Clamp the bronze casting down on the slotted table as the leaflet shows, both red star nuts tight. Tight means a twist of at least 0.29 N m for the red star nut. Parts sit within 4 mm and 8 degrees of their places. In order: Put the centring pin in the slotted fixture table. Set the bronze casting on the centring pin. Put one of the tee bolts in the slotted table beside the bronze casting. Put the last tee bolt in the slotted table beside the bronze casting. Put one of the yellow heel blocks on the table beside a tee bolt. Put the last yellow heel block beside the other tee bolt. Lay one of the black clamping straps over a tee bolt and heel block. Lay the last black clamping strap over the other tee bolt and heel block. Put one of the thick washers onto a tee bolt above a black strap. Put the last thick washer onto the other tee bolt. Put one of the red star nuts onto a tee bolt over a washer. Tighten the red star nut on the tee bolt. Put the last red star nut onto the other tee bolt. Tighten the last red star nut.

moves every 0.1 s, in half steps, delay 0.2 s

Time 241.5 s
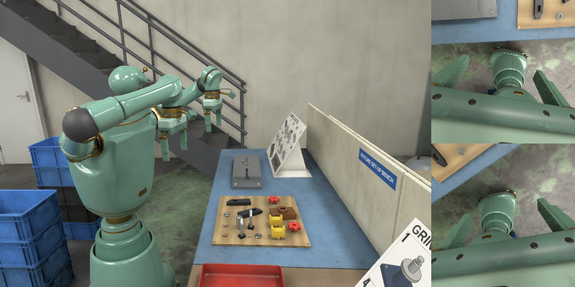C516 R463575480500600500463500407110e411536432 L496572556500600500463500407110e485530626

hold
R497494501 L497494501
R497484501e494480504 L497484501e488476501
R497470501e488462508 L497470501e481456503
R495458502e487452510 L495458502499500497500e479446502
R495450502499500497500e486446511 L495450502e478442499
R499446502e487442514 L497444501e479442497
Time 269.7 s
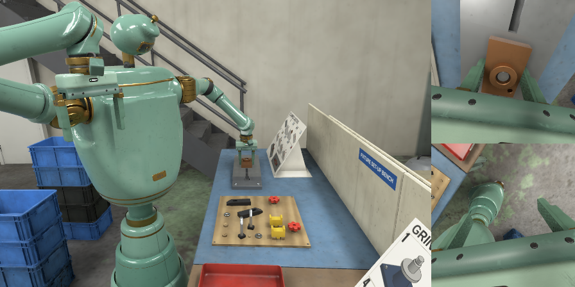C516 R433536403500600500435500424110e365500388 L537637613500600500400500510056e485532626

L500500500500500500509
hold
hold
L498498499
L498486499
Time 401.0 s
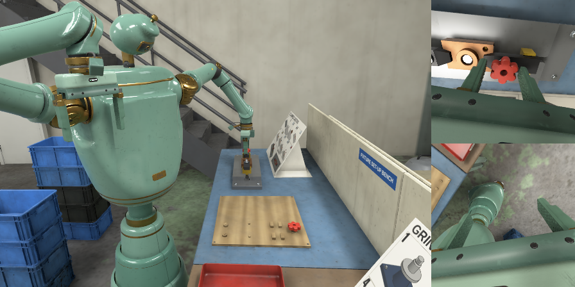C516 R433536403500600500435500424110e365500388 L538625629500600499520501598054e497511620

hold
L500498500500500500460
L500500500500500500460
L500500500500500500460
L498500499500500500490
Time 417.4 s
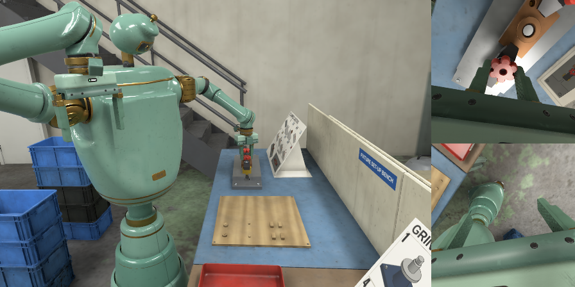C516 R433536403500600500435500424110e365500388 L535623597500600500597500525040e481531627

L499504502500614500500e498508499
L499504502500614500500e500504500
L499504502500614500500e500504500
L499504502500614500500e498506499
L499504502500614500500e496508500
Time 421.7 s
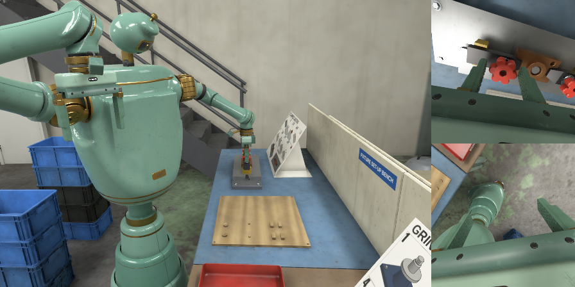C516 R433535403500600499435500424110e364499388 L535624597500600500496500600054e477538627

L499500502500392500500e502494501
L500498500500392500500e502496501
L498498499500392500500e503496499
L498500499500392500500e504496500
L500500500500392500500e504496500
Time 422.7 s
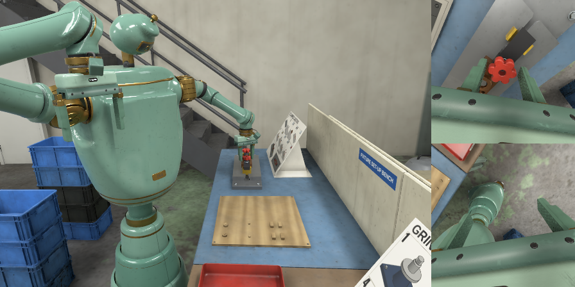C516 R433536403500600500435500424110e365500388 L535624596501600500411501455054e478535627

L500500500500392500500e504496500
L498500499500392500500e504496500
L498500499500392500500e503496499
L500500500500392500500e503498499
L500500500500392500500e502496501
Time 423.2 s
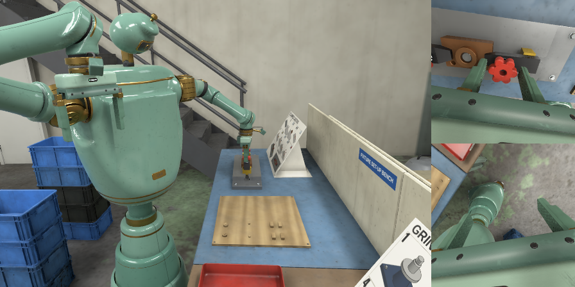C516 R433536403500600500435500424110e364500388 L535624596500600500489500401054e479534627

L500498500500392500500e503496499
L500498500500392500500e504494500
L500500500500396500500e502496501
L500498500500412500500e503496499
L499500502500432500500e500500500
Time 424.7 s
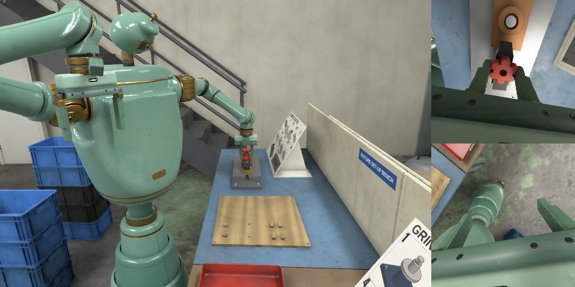C516 R433536403500600500435500424110e364499388 L535624597499600500599501483040e480533627

L500500500500542500500
L500500500500570500500e496506500
L500500500500596500500e490510502
L500500500498608499500e493508501
L500500500498608499500e498502499
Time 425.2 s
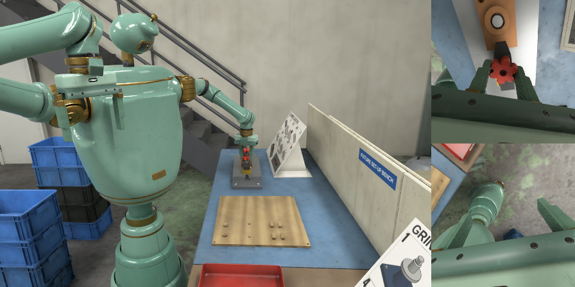C516 R433536403500600500435500424110e364500388 L535624597500600501585501447040e480533627

L500500500500608500500e497504501
L500500500500610500500e496506500
L500500500500610500500e496504500
L498500499500610500500e496504500
L498500499500610500500e496506500
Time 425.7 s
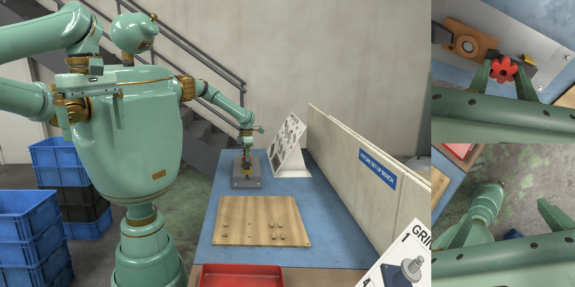C516 R433536403500600500435500424110e364499388 L535624597500600501500501400040e479534627

L498500499499610502500e497504501
L498500499499608502500e498504499
L498500499499608502500e498504499
L496500498499610502500e498504499
L496500498499610502500e500504500
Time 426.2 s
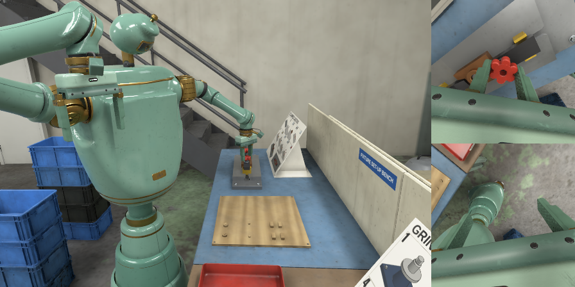C516 R433536403500600500435500424110e365500388 L535624597501600500416501446040e478535627

L496500498499610502500e498504499
L498500499501610503500e500504500
L497500501501610503500e500502500
L497500501499610502500e500502500
L497500501499608502500e498506499
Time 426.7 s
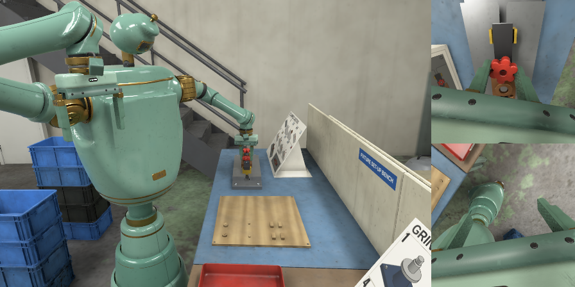C516 R433536403500600500435500424110e364500388 L535625596501600500410501543040e477537627

L497500501502608501500e498506499
L497500503502610501500e500502500
L497500503502610501500e500500500
L497500503502610501500e498504499
L497500503502606501500e498504499
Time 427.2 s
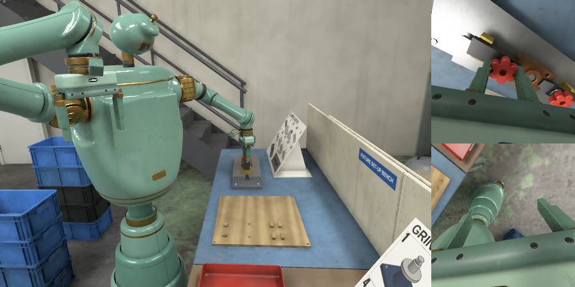C516 R433536403500600500435500424110e364500388 L535625596501600499488501599040e477538627

L498500504499590502500e500502500
L499500502501568503500e503504499
L499500502502538501500e503502499
hold
hold
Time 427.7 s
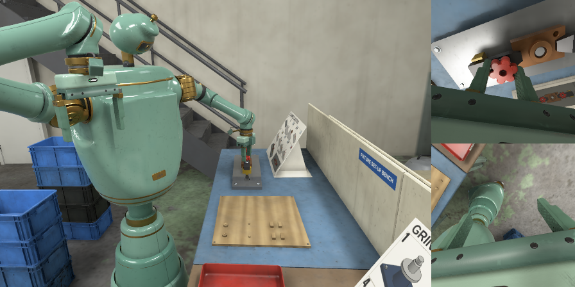C516 R433536403500600500435500424110e364500388 L535625596500600500563500578040e476539627

hold
L499500502502498501515
L499500502502494501514
L500498500500474500500
L500498500500450500500e500500500
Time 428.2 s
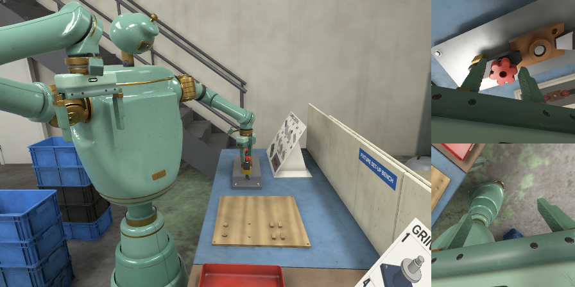C516 R433536403500600500435500424110e364500388 L534625597500600500563500577055e476539627

L500498500500424500500
L500500500500404500500e502496501
L501500498500394500500e502496501
L499500497500392500500e500498500
L498498499500392500500e502494501
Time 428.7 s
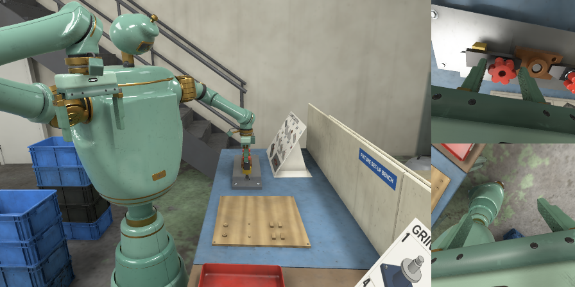C516 R433536403500600500435500424110e365500388 L534625597500600500506500600054e477538627

L499500502500392500500e502494501
L500500500500392500500e502496501
L501498498500392500500e502496501
L500500500500392500500e503496499
L499500502500392500500e504496500
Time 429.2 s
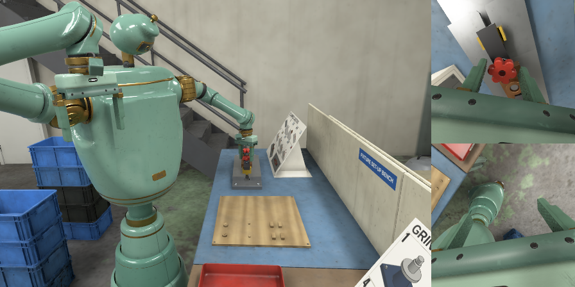C516 R433536403500600500435500424110e365500388 L534625596500600500419501559054e477537627

L499500502500392500500e504496500
L500500500500392500500e504496500
L500498500500392500500e504496500
L498498499500392500500e503496499
L497500501500392500500e502496501
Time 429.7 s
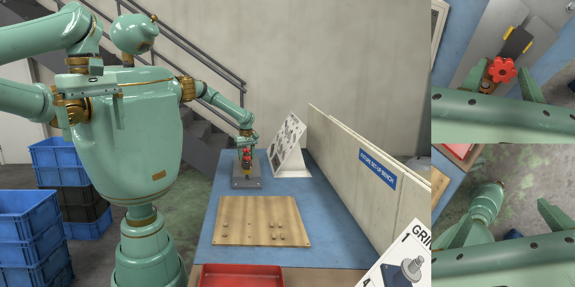C516 R433536403500600500435500424110e365500388 L535625596501600500407501464054e478536627

L500500500500392500500e504496500
L500500500499392502500e504496500
L500500500499392502500e502496501
L500500500500392500500e502496501
L500498500500394500500e502496501
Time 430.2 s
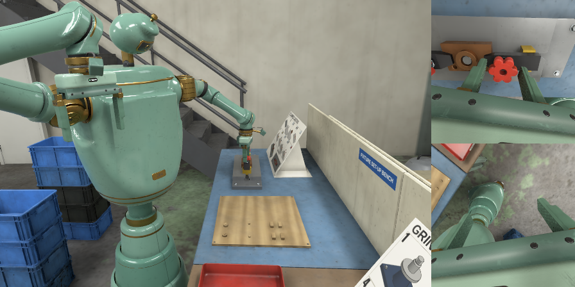C516 R433536403500600500435500424110e364500388 L534625597500600500479500402054e479535627

L500498500500394500500e503496499
L500500500500392500500e500496500
L500500500500392500500e502496501
L500500500500396500500e500496500
L500500500501410498500e502494501
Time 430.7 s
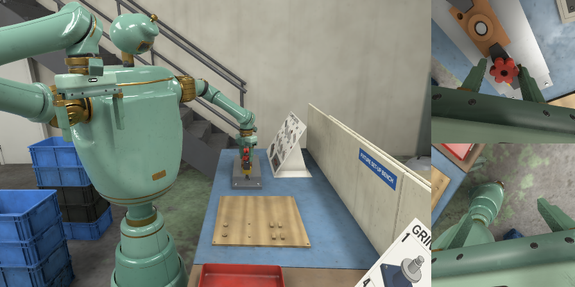C516 R433536403500600500435500424110e364500388 L534625597499600500571501429054e480534627

L498500499500432500500e500498500
L500498500500462500500
hold
hold
hold
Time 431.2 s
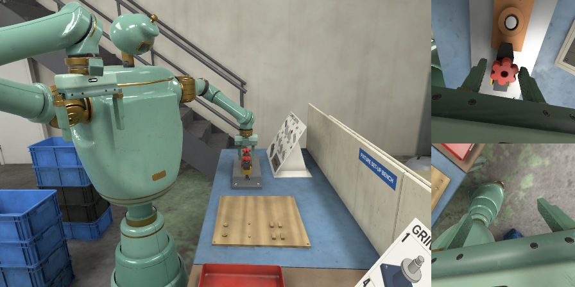C516 R433536403500600500435500424110e365500388 L534625597499600500598501483054e480533627

L498500499500500500460
L500500500500500500460
L500500500500500500460
hold
L500500500500504500500
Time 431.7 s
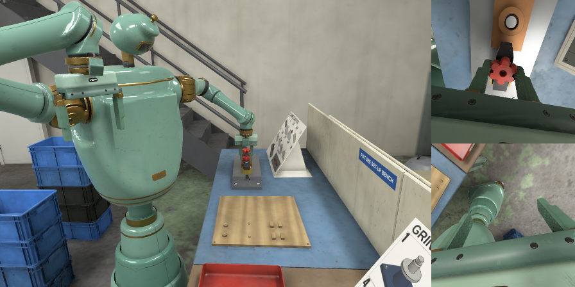C516 R433536403500600500435500424110e365500388 L534625597499600500598501483040e480533627

L500500500500520500500
L500500500500542500500
L500500500498570499500e493506501
L500500500498594499500e490510502
L500500500500606500500e493508501
L500500500500610500500e500504500
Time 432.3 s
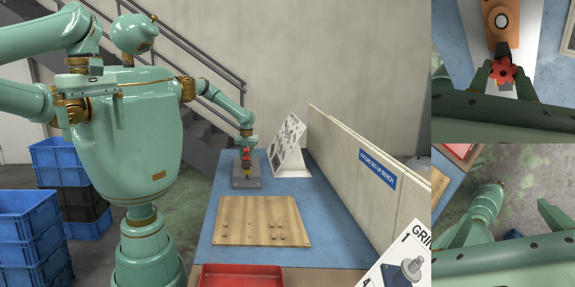C516 R433536403500600500435500424110e365500388 L534625597500600500589501454040e480533627

L500500500500610500500e498504499
L498500499499610502500e498504499
L498500499499610502500e497504501
L498500499499610502500e497504501
L498500499499608502500e498504499
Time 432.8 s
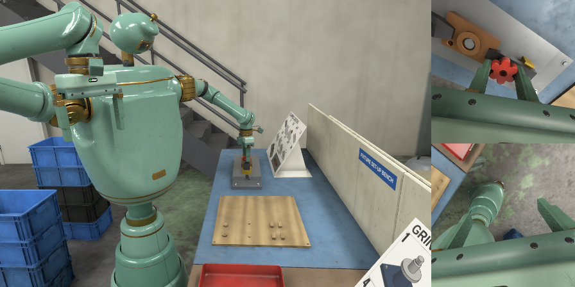C516 R433536403500600500435500424110e364500388 L535625597500600501510501400040e479534627

L496500498499608502500e497504501
L496500498500610500500e497502501
L496500500499610502500e498502499
L496500500501610503500e500504500
L496500500501610503500e500504500
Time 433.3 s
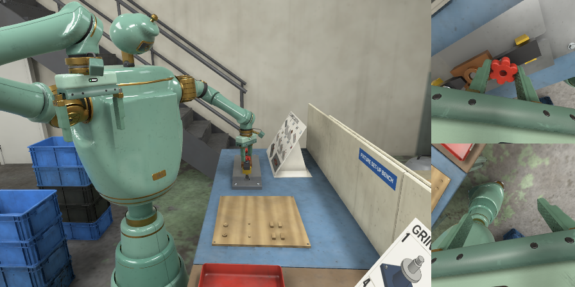C516 R433536403500600500435500424110e365500388 L535625597501600500421501439040e478535627

L497500501501608503500e498504499
L497500501501608503500e500502500
L496500500501610503500e503502499
L496500500501610503500e500502500
L497500503501610503500e500502500
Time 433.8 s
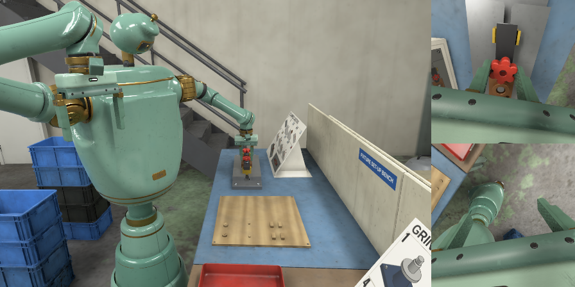C516 R433536403500600500435500424110e364500388 L535625596501600500406501534040e477537627

L497500503501608503500e500502500
L497500503502608501500e500502500
L497500503502610501500e500500500
L497500503502610501500e498504499
L498500504502606501500e500502500
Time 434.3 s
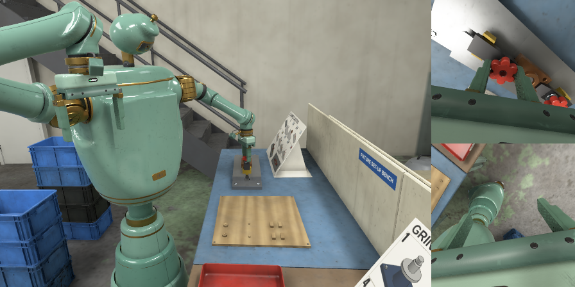C516 R433536403500600500435500424110e365500388 L535625596501600499478501598040e477538627

L498500504502590501500e500502500
L499500502502568501500e500502500
L499500502502538501500
hold
hold
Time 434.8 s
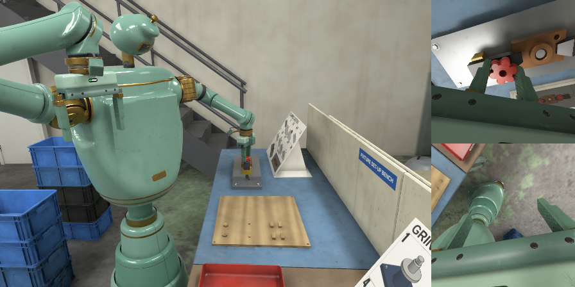C516 R433536403500600500435500424110e365500388 L534625596500600500560500580040e476539627

hold
L499500502500498500515
L499500502500492500514
L500500500500474500500
L500498500500452500500e503498499
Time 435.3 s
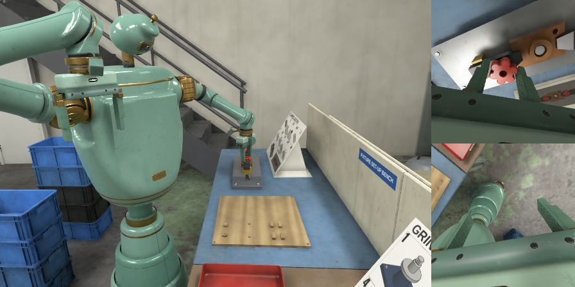C516 R433536403500600500435500424110e365500388 L534625597500600499563500577055e476539627

L500498500500424500500e503500499
L500500500500404500500e503500499
L500500500500394500500e504498500
L500498500500392500500e504494500
L498500499500392500500e504496500
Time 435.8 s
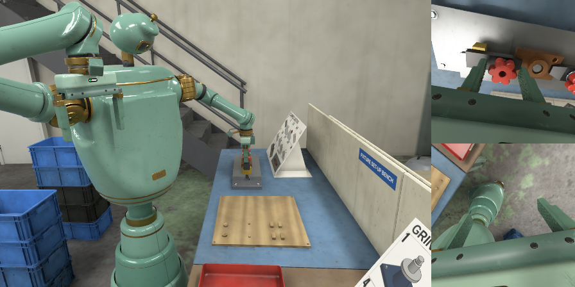C516 R433536403500600500435500424110e364500388 L534625597500600500506500600054e477538627

L500498500500392500500e503498499
L500500500500392500500e504498500
L500500500500392500500e504496500
L500500500500392500500e504496500
L500498500500392500500e503494499
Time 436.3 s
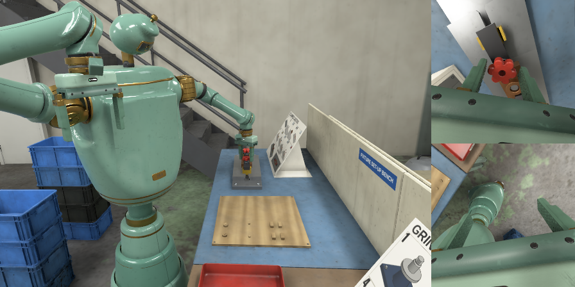C516 R433536403500600500435500424110e365500388 L534625597501600500419500559054e477537627

L498498499500392500500e504496500
L500500500500392500500e504496500
L500500500499392502500e504498500
L500498500500392500500e502496501
L499500502500392500500e502496501
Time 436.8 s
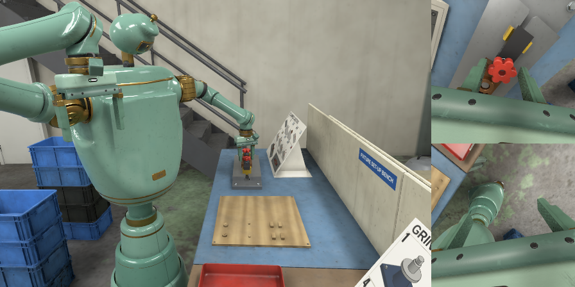C516 R433536403500600500435500424110e365500388 L535625596500600500407501464054e478536627

L500500500500392500500e503496499
L500500500500392500500e503496499
L500500500500392500500e502496501
L498500499500392500500e502496501
L498500499500392500500e502494501
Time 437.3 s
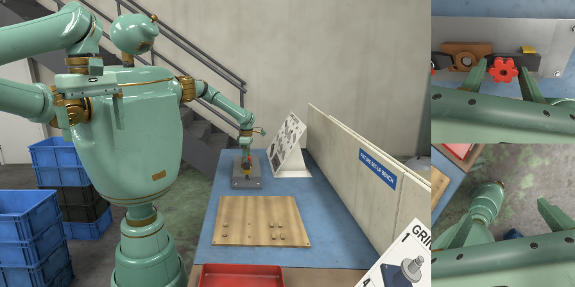C516 R433536403500600500435500424110e365500388 L535625597500600501479501402054e479535627

L498500499500392500500e502496501
L500498500500392500500e503496499
L500498500500394500500e500496500
L500500500500396500500e499496502
L500500500500412500500e502494501
